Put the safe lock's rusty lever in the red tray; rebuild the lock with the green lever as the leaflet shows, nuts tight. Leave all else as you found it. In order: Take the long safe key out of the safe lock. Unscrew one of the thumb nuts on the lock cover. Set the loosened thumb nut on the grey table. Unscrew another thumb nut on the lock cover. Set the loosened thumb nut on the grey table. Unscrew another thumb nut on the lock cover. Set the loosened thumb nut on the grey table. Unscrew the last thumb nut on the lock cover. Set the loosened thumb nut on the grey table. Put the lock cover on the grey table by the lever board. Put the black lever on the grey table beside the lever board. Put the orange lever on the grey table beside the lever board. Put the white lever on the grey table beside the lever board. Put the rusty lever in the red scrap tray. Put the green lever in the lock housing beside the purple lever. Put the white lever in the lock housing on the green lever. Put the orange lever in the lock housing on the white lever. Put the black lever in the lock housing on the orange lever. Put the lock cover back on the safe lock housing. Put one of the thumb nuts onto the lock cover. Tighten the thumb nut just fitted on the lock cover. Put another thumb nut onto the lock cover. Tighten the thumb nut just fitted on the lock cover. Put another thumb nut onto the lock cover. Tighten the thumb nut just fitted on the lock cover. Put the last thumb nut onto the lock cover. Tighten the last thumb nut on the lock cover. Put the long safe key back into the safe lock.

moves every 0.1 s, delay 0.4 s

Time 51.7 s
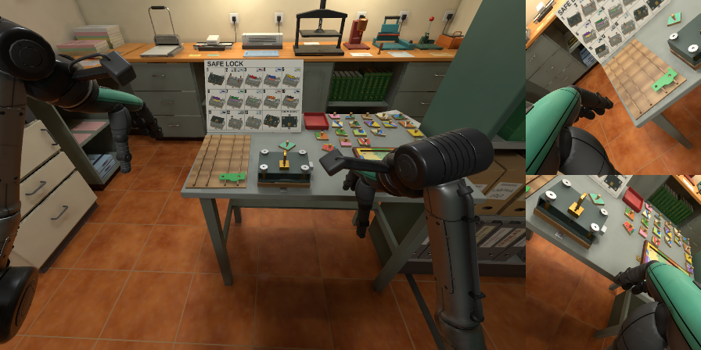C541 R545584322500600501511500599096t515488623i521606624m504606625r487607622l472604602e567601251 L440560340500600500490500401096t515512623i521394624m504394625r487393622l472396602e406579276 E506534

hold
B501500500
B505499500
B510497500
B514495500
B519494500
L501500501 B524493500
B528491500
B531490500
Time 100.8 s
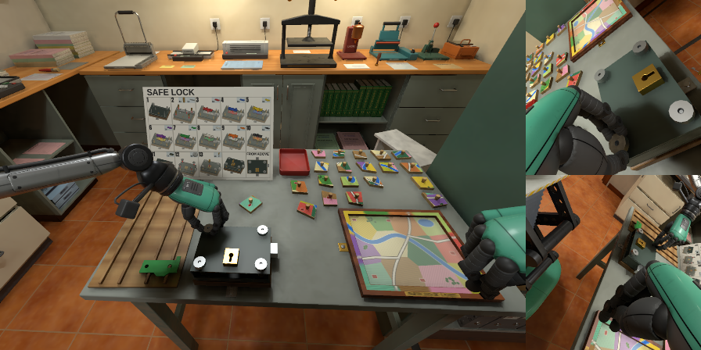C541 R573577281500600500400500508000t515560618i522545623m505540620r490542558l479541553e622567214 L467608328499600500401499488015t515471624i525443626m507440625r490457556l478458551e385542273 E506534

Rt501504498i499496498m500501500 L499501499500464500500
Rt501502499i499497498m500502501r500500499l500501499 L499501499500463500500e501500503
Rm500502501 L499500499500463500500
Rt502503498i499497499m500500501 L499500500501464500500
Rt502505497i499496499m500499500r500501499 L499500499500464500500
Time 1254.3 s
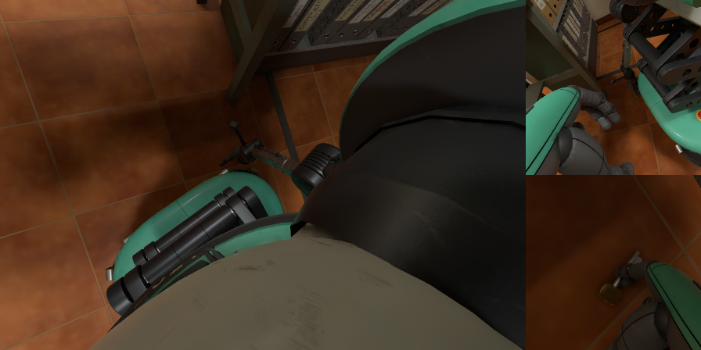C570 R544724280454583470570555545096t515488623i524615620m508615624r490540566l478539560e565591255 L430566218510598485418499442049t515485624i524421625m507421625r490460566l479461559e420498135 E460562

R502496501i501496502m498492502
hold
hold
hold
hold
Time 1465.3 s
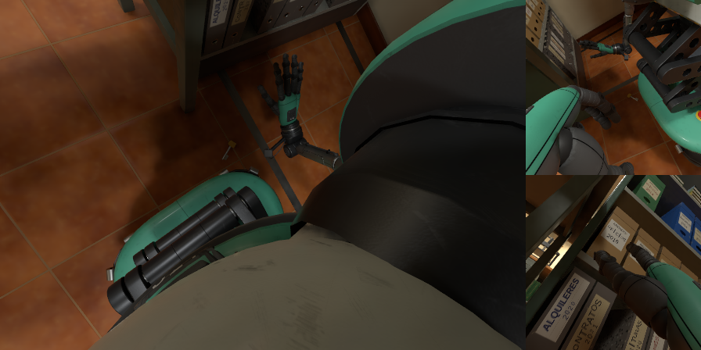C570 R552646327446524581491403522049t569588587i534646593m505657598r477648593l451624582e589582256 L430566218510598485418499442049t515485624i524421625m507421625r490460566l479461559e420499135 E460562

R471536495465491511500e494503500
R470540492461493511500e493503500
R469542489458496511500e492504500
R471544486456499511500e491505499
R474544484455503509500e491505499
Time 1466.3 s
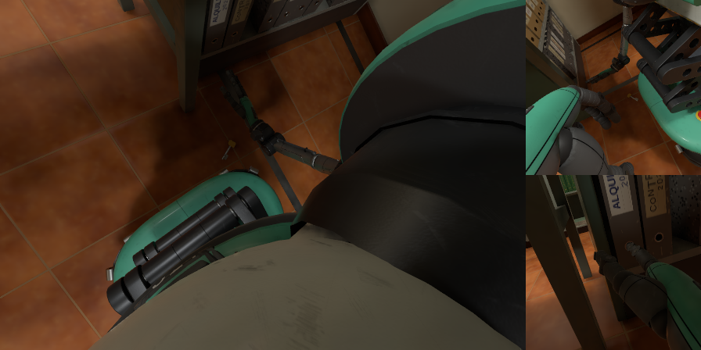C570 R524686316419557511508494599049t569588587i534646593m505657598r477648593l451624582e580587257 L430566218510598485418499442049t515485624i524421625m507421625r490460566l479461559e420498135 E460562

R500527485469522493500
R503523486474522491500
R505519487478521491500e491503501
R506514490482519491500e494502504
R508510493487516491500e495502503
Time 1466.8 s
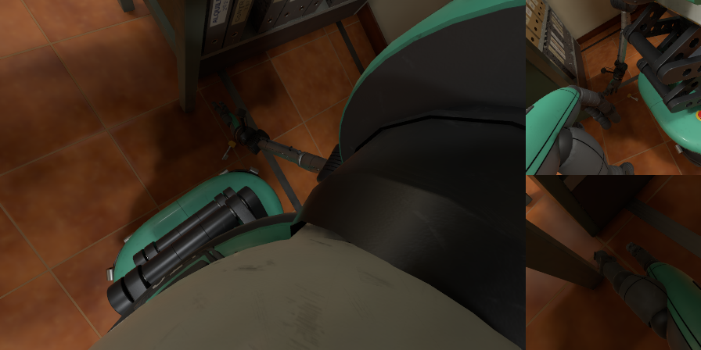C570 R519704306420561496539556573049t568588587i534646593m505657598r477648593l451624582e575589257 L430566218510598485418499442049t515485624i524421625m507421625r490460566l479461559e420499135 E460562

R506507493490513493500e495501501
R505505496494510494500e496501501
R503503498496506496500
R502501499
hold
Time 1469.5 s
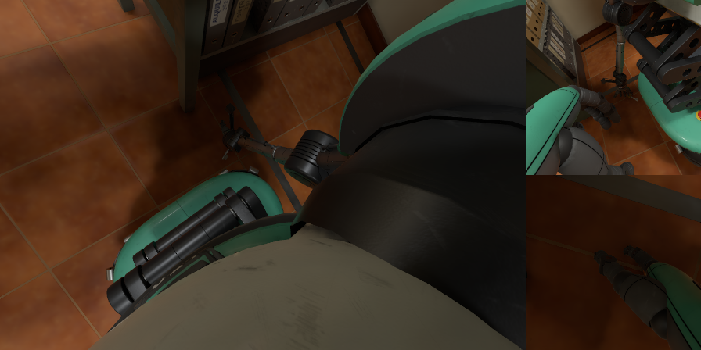C570 R524720300433574503571563530044t568588587i534641599m505652604r478645597l452620587e560592263 L430566218510598485418499442049t515485624i524421625m507421625r490460566l479461559e420498135 E460562

Rt497502499i498487510m500486512r501488512l503491508
Rt496502499i498488509m500487510r501489510l502491507
Rt504497501i501505496m500504496r500495504l499502498
Rr500497502
Ri501508494
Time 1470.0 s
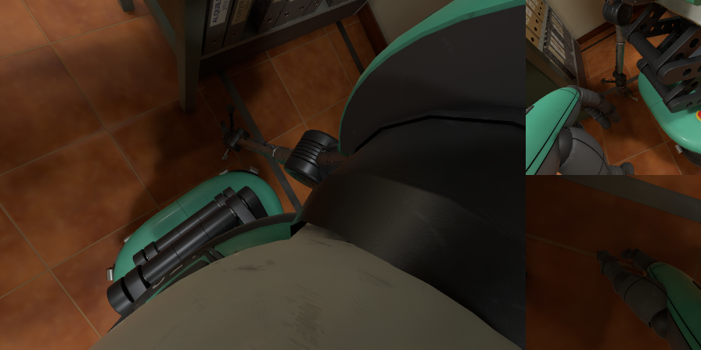C570 R524720300434575503572563530032t565591585i532633607m505643613r478642601l454614593e560592263 L430566218510598485418500442049t515485624i524421625m507421625r490460566l479461559e420498135 E460562

Rr499497503
Rr499496503
Ri499495504m500495504r500493505l501496503
Rr500494505
Ri500499500m500498502r500498502l500498502
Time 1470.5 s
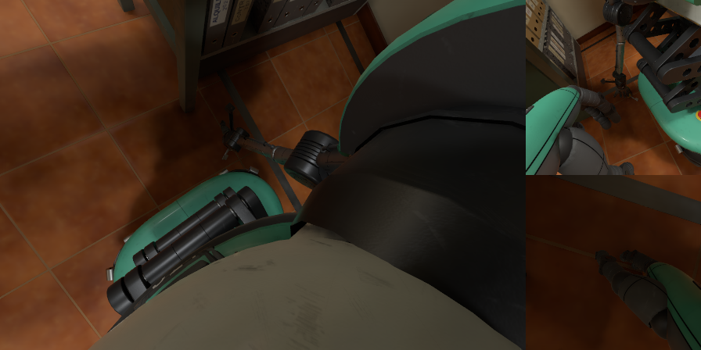C570 R524720300434575503572562530037t568588586i533635605m505644611r479638605l453614592e560592263 L430566218510598485418500442049t515485624i524421625m507421625r490460566l479461559e420499135 E460562

Ri500499501m500499501r500494505l500499501
Ri499492506m500491506r500493505l502493505
Rl502493505
Rr500492506
Rr500490508
Ri500501499m500499501r500498502
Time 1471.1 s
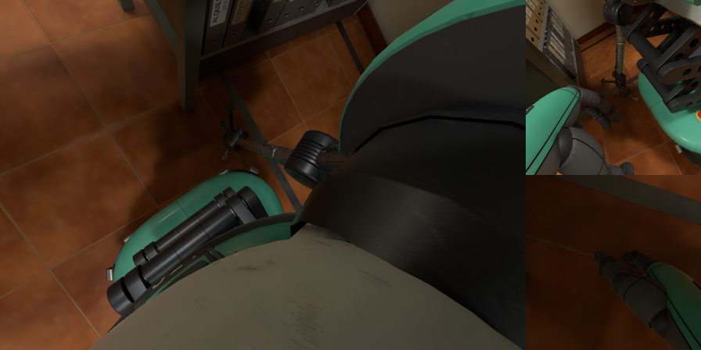C570 R524720300434575503572562530032t568588586i532631608m505640615r479636606l454610595e560592263 L430566218510598485418500442049t515485624i524421625m507421625r490460566l479461559e420499135 E460562

Rt499501500i500500499m500497502r500497502l500499501
Rt497502499i500498501m500496502r500497502l501498501
Rt495503499i500496502m500496502r500495503l501497502
Rt501499500i500499500m500502499r500491506l500501499
R498500499i500501499r500489507
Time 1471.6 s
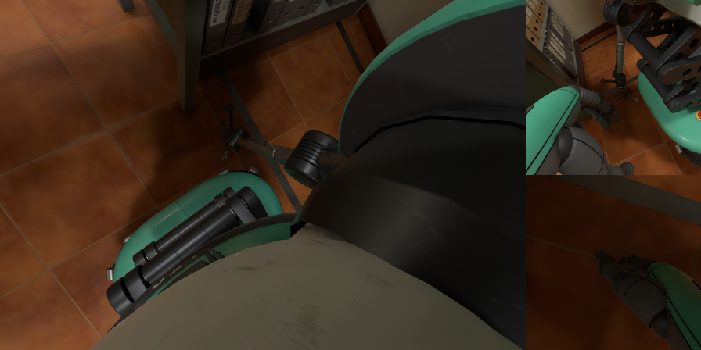C570 R524720300434575503572562530024t568588586i531624614m505631621r480631610l456604600e560592263 L430566218510598485418500442049t515485624i524421625m507421625r490460566l479461559e420498135 E460562

R498498499r500489507
R499497499i500501500r500497502
Rr500501499
Rr500503498
hold
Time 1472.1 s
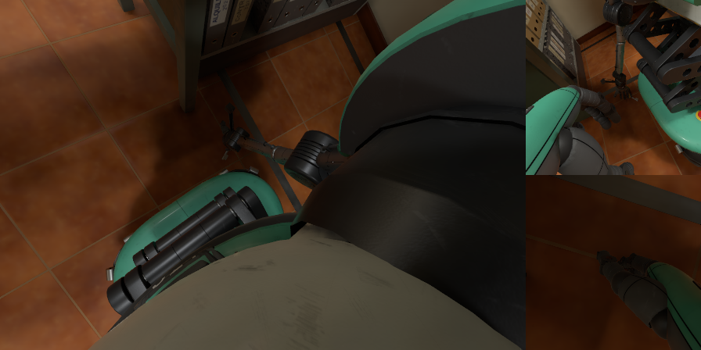C570 R523720300433575503572563530023t567588586i531622614m505630621r480622616l456604600e560592262 L430566218510598485418499442049t515485624i524421625m507421625r490460566l479461559e420498135 E460562

R500499500
hold
hold
hold
hold
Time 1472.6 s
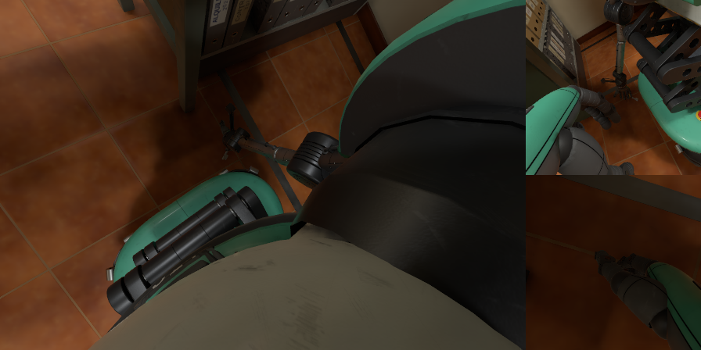C570 R523719300433574503571564531023t568588586i531622614m505630621r480623615l456604600e561592262 L430566218510598485418499442049t515485624i524421625m507421625r490460566l479461559e420498135 E460562

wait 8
B502500500
B509500500
B516500500
B517500500
B511500500
hold
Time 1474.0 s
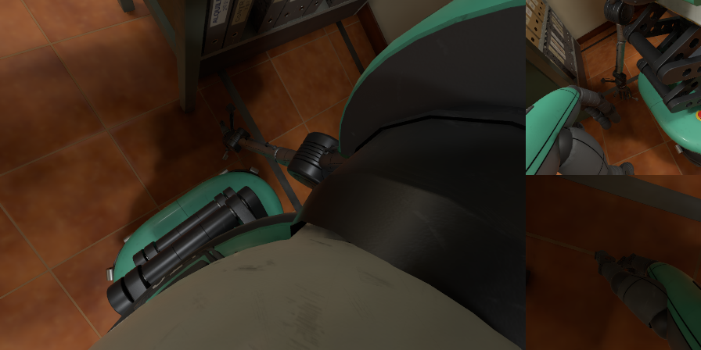C570 R523719300432574503571564531023t568588586i531622614m505630621r480623615l456604600e561592263 L430566218510598485418499442049t515485624i524421625m507421625r490460566l479461559e420499136 E460562

hold
hold
hold
hold
hold
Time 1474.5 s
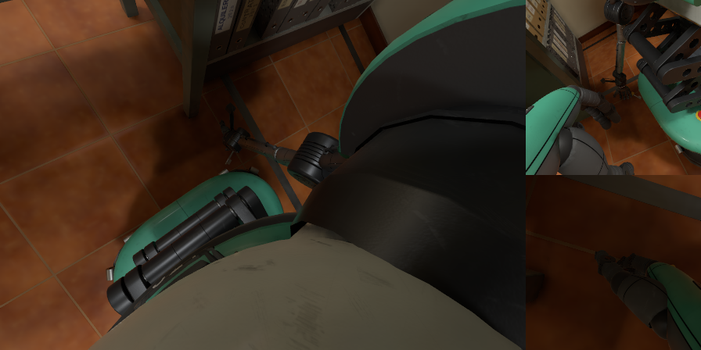C570 R523719300432574503571564531023t568588586i531622614m505630621r480623615l456604600e561592262 L430566218510598485418499442049t515485624i524421625m507421625r490460566l479461559e420499135 E460562

hold
hold
R502499500498501500500i501506496m500507495r499507496l498505497
R504498499496502501500i501505497m500506496r499506497
R505498499495502501500i501510493m500512492r499511493l498509494
R505498499495502501500i500503498m500504498r500503498l500503498
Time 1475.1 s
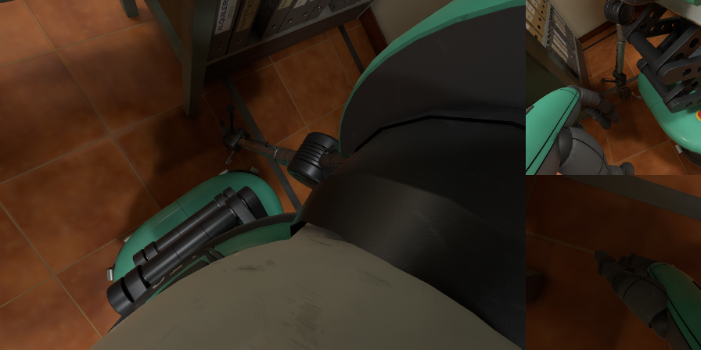C570 R523719300432574503571564531023t568588586i531622614m505630621r480623615l456604600e561592262 L430566218510598485418499442049t515485624i524421625m507421625r490460566l479461559e420498135 E460562

R505497500495502501500i501507494m500508494r499507494l499505496
R506497499494502501500m500504496r499504496
R506497499494501501500i502509491m500510490r499509491l498507493
R505498499495501501500i501503497m500503497r500503497l499502497
R505497500495502501500i501506494m500507493r499506493l498505494
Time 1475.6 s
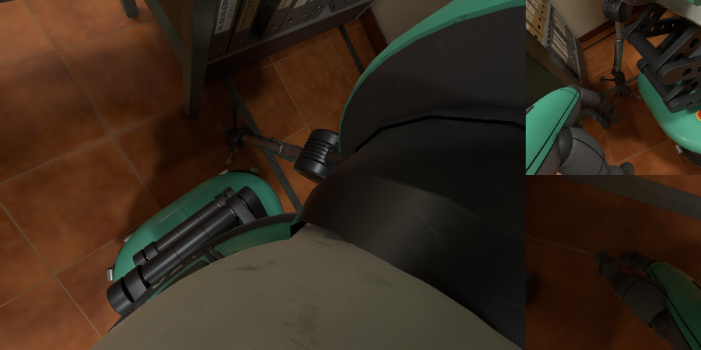C570 R526718299432573499571567522034t568588586i532632608m505642614r479633609l454612594e565591264 L430566218510598485418499442049t515485624i524421625m507421625r490460566l479461559e420498135 E460562

R504497500495502501500i501507492m500508491r499508491l498506493
R505497500495502501500
R505498500495502501500
R505499499495502501500l500501499
R504499500496501501500
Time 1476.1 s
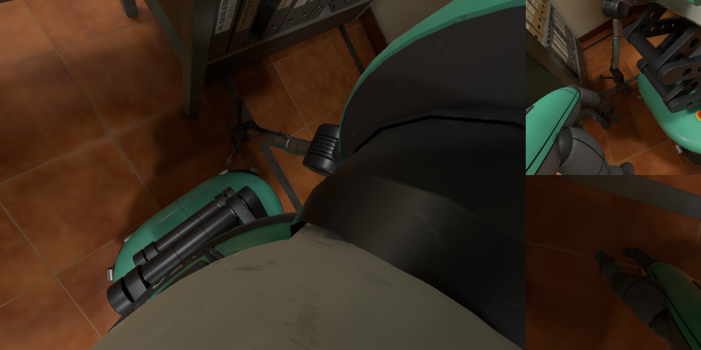C570 R528717299430572495571570513045t568588586i534643597m505654602r477645598l451621585e569590267 L430566218510598485418499442049t515485624i524421625m507421625r490460566l479461559e420498135 E460562

R503501500
R502503500499500500500
R500504499
R500505500
R500505500
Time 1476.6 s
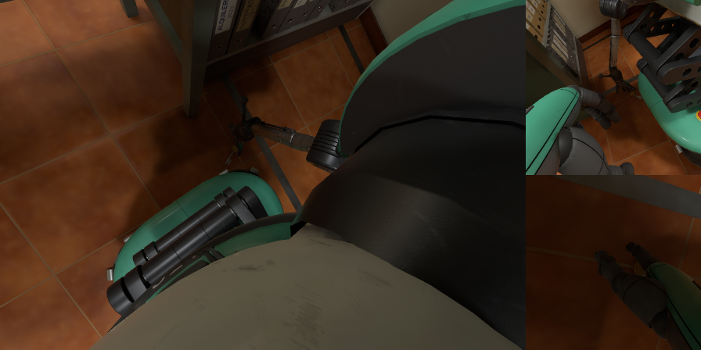C570 R531716299429570491570571506049t568588586i535646593m505657597r477648593l451624582e570589269 L430566218510598485418499442049t515485624i524421625m507421625r490460566l479461559e420498135 E460562

R499504500
R500504500
R500503500
hold
hold
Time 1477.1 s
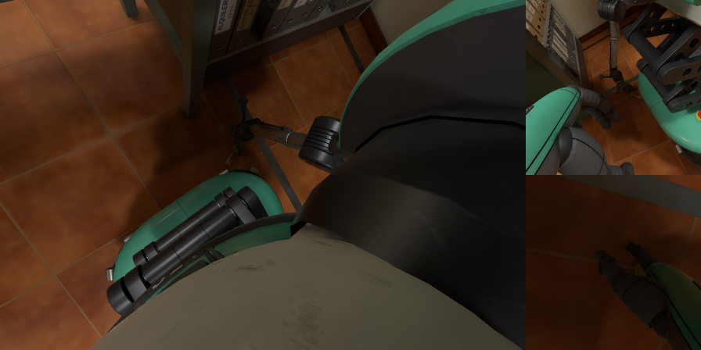C570 R530719298429570491570572506049t568588586i535646593m505657597r477648593l451624582e565590271 L430566218510598485418499442049t515485624i524421625m507421625r490460566l479461559e420498135 E460562

Rm501499500
R500500500
hold
Rm501501498
hold
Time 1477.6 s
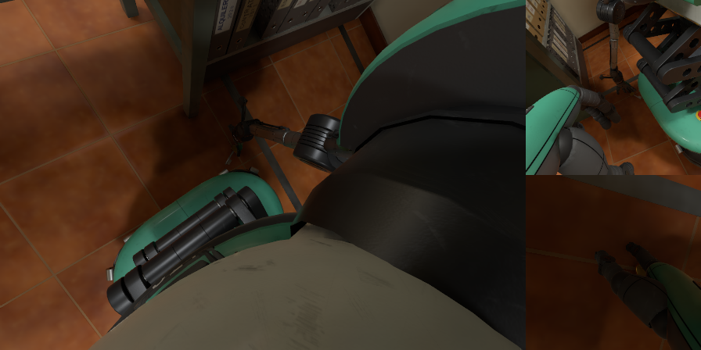C570 R530720298429570491570571506048t568588586i535646593m505657598r477648593l451624582e563591271 L430566218510598485418499442049t515485624i524421625m507421625r490460566l479461559e420498135 E460562

R499500500m502502497
Rm502502496
R499500500i500499502m501501499r500499501
Ri499497504m501499501r500498503l500499502
Rt498502500i499495507m501496505r500495505l501497504
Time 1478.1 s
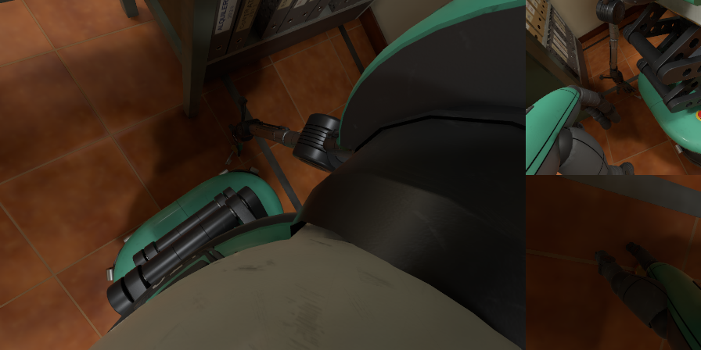C570 R531720299430571491570571505048t568588586i535646593m505656599r477648593l451624582e563591271 L430566218510598485418499442049t515485624i524421625m507421625r490460566l479461559e420498135 E460562

Rt496503499i499492508m501491510r501492509l501495506
Rt495504499i499492508m501490511r501491510l502495506
Ri499493507m501492509r501490510l501495505
Rt496502499i499492507r501493506l501496504
Rt498501499i499495504m502495506l501497503
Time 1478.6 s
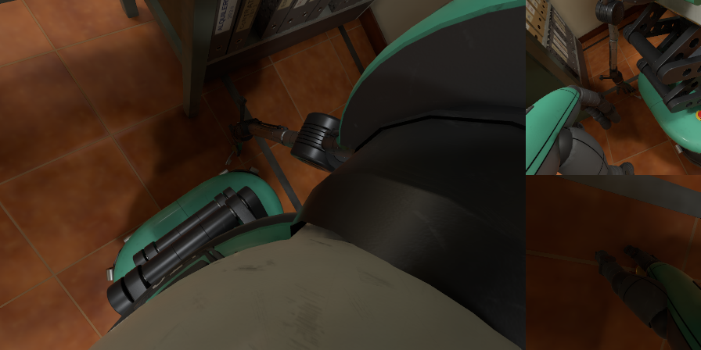C570 R531720299431572491572570505043t566590586i534640600m504656600r477643599l451621586e562591272 L430566218510598485418500442049t515485624i524421625m507421625r490460566l479461559e420499135 E460562

Rt506495502i501505495m503494507r500506495l500501499
Rm503493507
R497498497i501506495m504492508r499505495
Rm504491508
Rt501500500m504490509
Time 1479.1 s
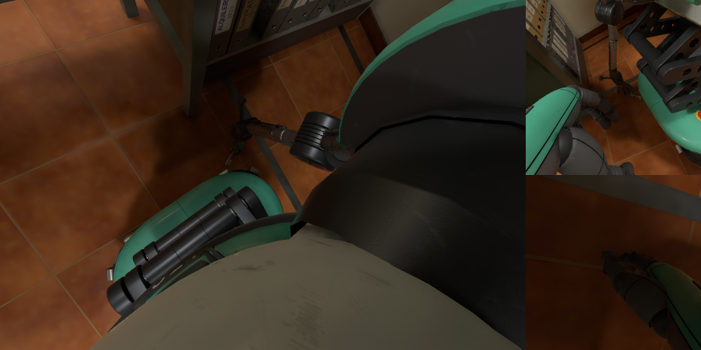C570 R531720299432573492573568505036t563592585i532632608m503653603r479635608l453615592e561591272 L430566218510598485418500442049t515485624i524421625m507421625r490460566l479461559e420499135 E460562

Ri499496503m503494505r501496503l501496503
Ri499497503m502493507r501495505
Ri499496503m502493508r501496504
hold
Ri499495504m503486513r501495504l501496504
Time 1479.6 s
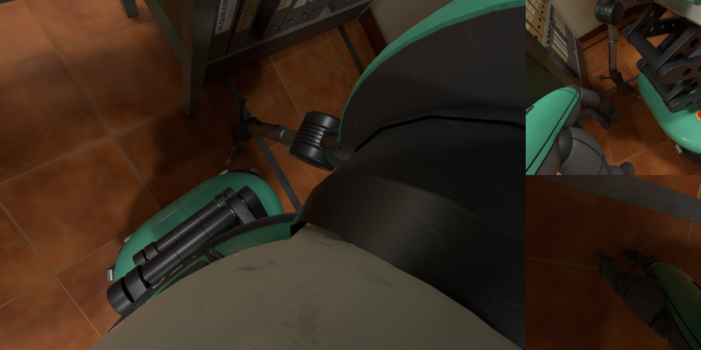C570 R532721300433574492574567505042t569588587i533637604m503651604r478639604l453616591e561591273 L430566218510598485418500442049t515485624i524421625m507421625r490460566l479461559e420499136 E460562

Ri499495504m503489510
Rr500496503
Ri500498501m503488510
Rm503500500
Rt499500500i500496503m503496504r500497502l500498501
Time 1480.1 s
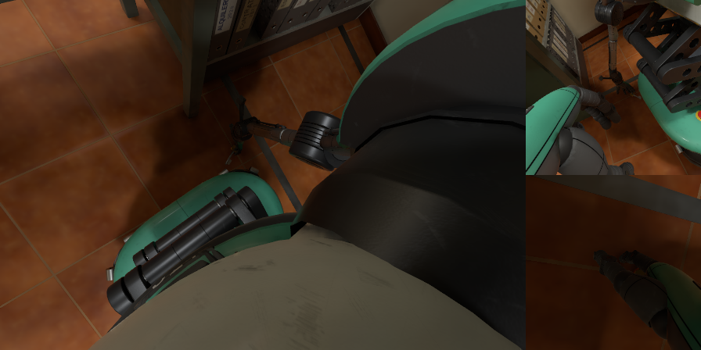C570 R532721300434574492574567505038t569588587i532630609m503651606r479631610l454610596e561591273 L430566218510598485418500442049t515485624i524421625m507421625r490460566l479461559e420499136 E460562

Rt499501500i499492505m503493507r501493504l501496503
Rt498501499i499490506m503489511r501491505l502494504
Rt498502499i499491504r501491505l502494503
Rt499501499i499492504m503490509r501491504l501496502
Rt497502499i499491504m503490509r501490504l501494503
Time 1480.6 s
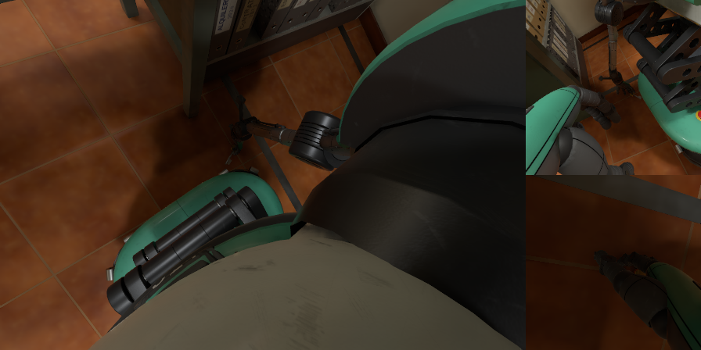C570 R532721300433574492574567505036t568588587i532626612m502652603r479628613l455608597e561591273 L430566218510598485418500442049t515485624i524421625m507421625r490460566l479461559e420499135 E460562

Ri498486505m503485513r502485505l503490504
Rt497502499i498487504m503486512r502484505
Rt497502499i498489502m503487511r502486504l502492502
Rt505496502i502515494m504478516r498514495l498507497
Rm504474518
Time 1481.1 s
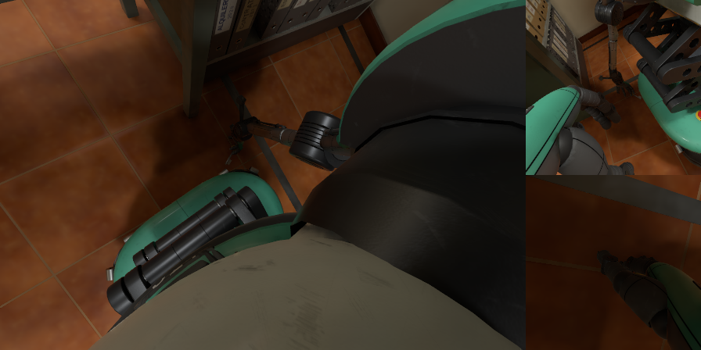C570 R532721300434574492574567506023t564591585i529608621m502651605r481610621l458597604e561591273 L430566218510598485418500442049t515485624i524421625m507421625r490460566l479461559e420499136 E460562

Rm505470519
Rm505464520r500505498l499502499
Rm506460521
Rm506456521
Rm506452520
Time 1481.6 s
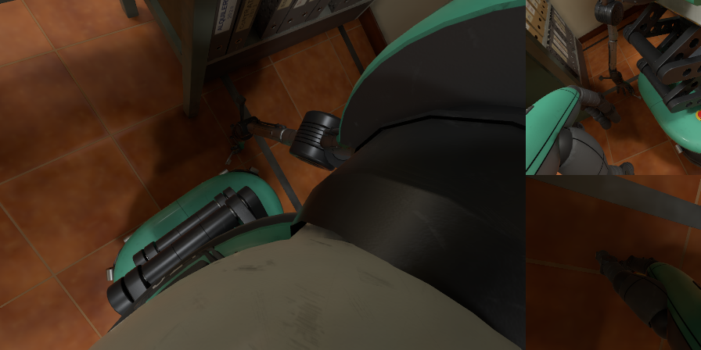C570 R533721300435575490575566507028t568588587i530617617m502646609r480616618l457599602e561591273 L430566218510598485418500442049t515485624i524421625m507421625r490460566l479461559e420499136 E460562

Rm506449519
Rm501487504
Rm498520495
Rm497526493
Rm498519494
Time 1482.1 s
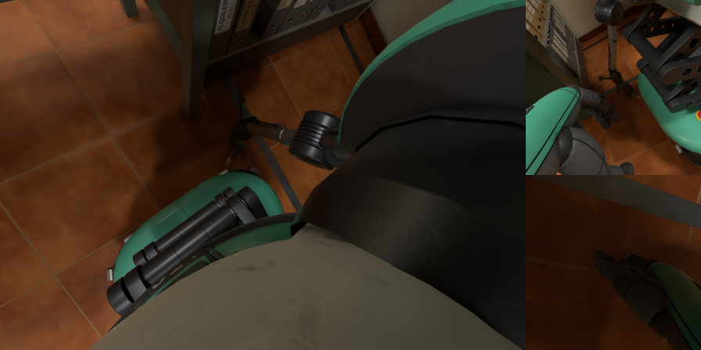C570 R531721299432573491573568506006t569588587i530618616m508599630r481618618l457600602e560591272 L430566218510598485418499442049t515485624i524421625m507421625r490460566l479461559e420498135 E460562

hold
hold
hold
hold
hold
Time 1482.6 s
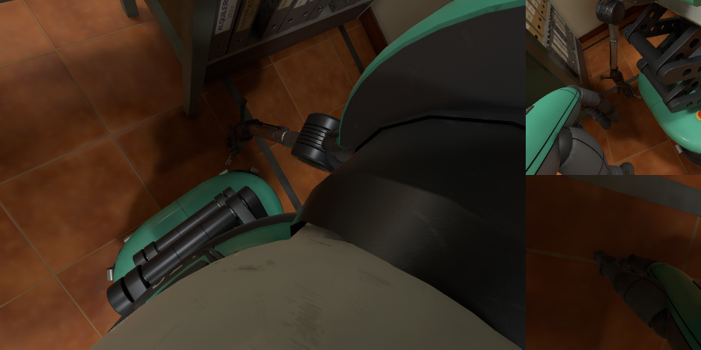C570 R530720298429570491570571506018t569588587i530618616m506624624r481618618l457600602e562591271 L430566218510598485418499442049t515485624i524421625m507421625r490460566l479461559e420498135 E460562

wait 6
R500497500
R500495500i501505497m500507496r499506497l499505498
R501495500i502512493m500514491r498513492l497511494
R500496500i501505498m500505497r499505497l499504498
Ri501509495m500509494r499509494l498507495
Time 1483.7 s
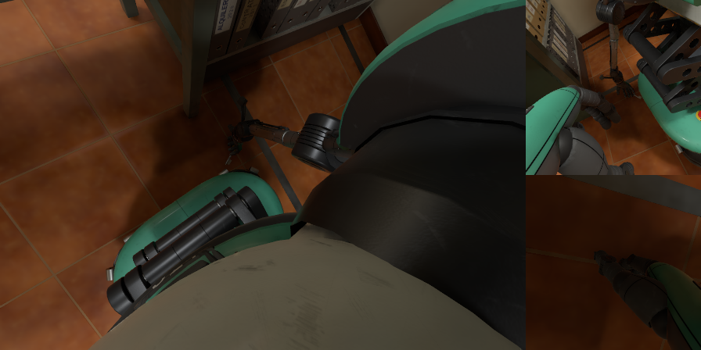C570 R530719299429570491570571506019t569588587i530618616m506625624r481618618l457600602e564590271 L430566218510598485418499442049t515485624i524421625m507421625r490460566l479461559e420498135 E460562

Ri501511491m500513491r499512491l497509492
Rm500513490
hold
hold
Ri501504496m500506493r499504495l499504496
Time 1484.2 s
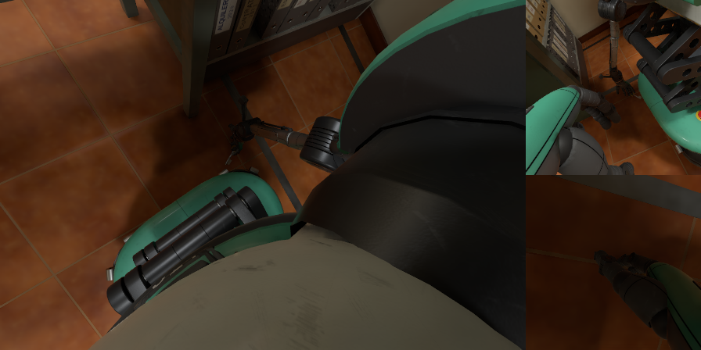C570 R531718299429570491570571506034t569588587i532632608m506642614r479634609l454612594e567590270 L430566218510598485418499442049t515485624i524421625m507421625r490460566l479461559e420498135 E460562

Ri501509491m500512487r499509490l498507492
Rl499506493
R499500500
hold
R500500500
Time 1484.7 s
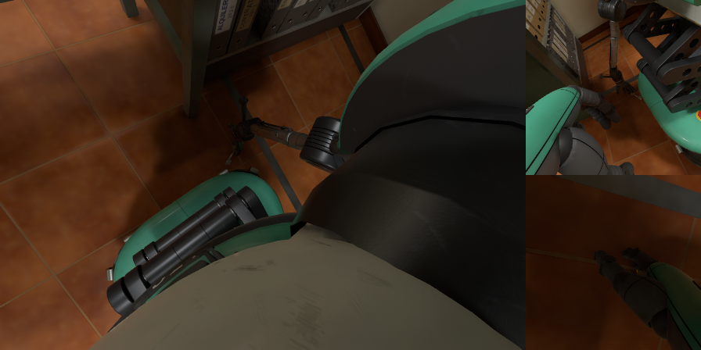C570 R531718299429570491570571506043t569588587i534642598m506650607r478643599l451621586e567590270 L430566218510598485418499442049t515485624i524421625m507421625r490460566l479461559e420498135 E460562

hold
R501501500
R501503499
R500504499
R500503500
R500502500
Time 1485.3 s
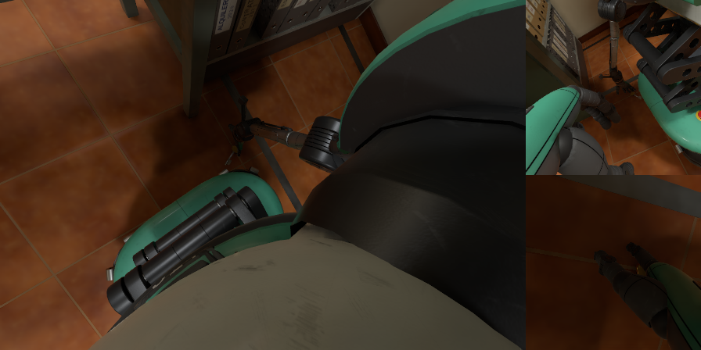C570 R530718299429570491570571506048t569588587i534646593m506656600r477648594l451624582e566590270 L430566218510598485418499442049t515485624i524421625m507421625r490460566l479461559e420498135 E460562

R500502500
R500502500m500502497
hold
hold
Rm502503495
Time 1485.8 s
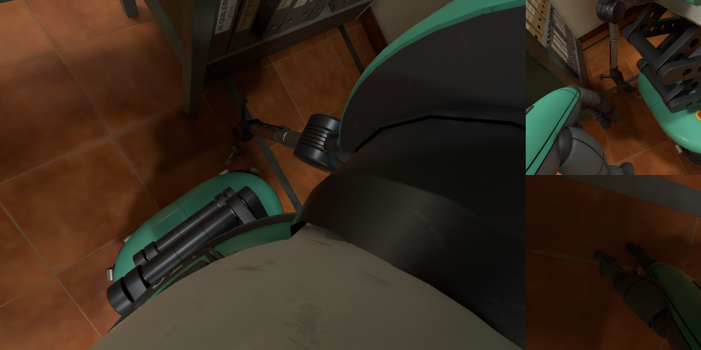C570 R531720299429570491570571506048t569588587i534646593m506656599r477648594l451624582e563591271 L430566218510598485418499442049t515485624i524421625m507421625r490460566l479461559e420498135 E460562

Ri500497504m502500499r500498503l500498502
Ri499492509m502494506r501492509l501494507
Ri500497504m502499501r500497504l500498503
Rt499500500i500499501m502503496r500500499l500499501
Rt498502499i500498502m503504495r500499501l501499501
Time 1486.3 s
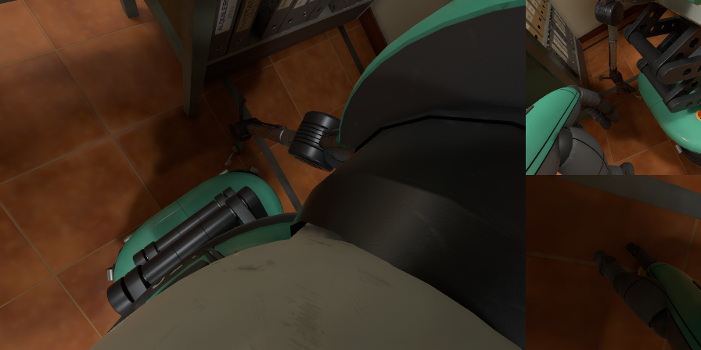C570 R531720300431572492572569505047t569588587i534646593m503655601r477648594l451624582e561591273 L430566218510598485418500442049t515485624i524421625m507421625r490460566l479461559e420499136 E460562

Rt497503499m503503496r500497503l501498502
Rt496503498
Rt497502499i500498502r500497503l500498502
Rt498501499i500498502l500498502
Rt497502499i500498502r500497503l500498502
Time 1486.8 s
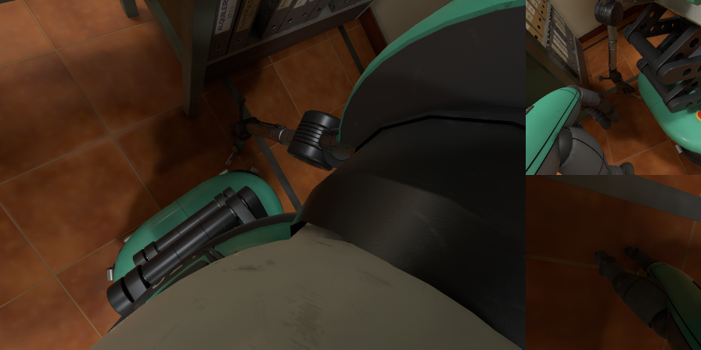C570 R531721300432573492573568505043t567589586i533640600m503653603r478643599l452619587e560591273 L430566218510598485418500442049t515485624i524421625m507421625r490460566l479461559e420499135 E460562

Rt497502499i499498502l501498502
Rt497502499l501498502
Ri500498502r501497502l501498502
Ri500498502l500498502
Rr501497503l500498502
Ri500499501r501495505
Ri500499501
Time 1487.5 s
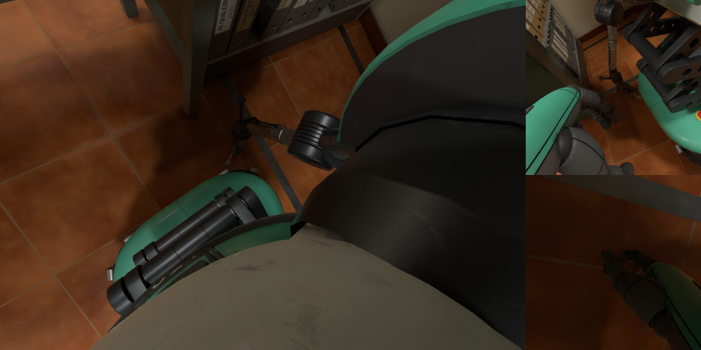C570 R531721300433573492573568505035t560593584i533635605m503652604r478639603l453615592e560591273 L430566218510598485418500442049t515485624i524421625m507421625r490460566l479461559e420499135 E460562

Rl501499501
hold
hold
Rl500499501
hold
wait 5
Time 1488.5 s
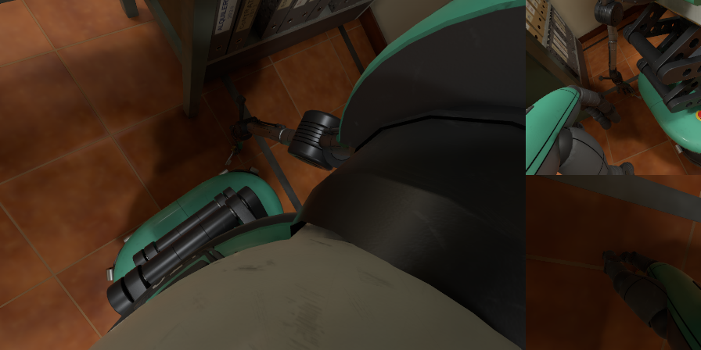C570 R531721300432573491573568505034t560594584i533633607m503652604r478636606l454612595e561591273 L430566218510598485418500442049t515485624i524421625m507421625r490460566l479461559e420499135 E460562

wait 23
Rr500497502
hold
hold
Rr501497503
Rr501496503
hold
